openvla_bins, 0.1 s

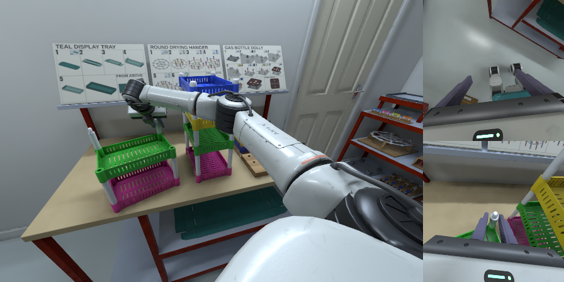R -245 -76 714, -7 26 96, 100 -5 9, 30. L -238 282 108, 0 87 50, 63 -39 67, 128. Base. Head -51 30. Camera 530, 0 -87 -50

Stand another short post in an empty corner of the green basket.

129 125 119 128 128 128 60 128 128 128 128 128 128 255 128 128 128 128 128
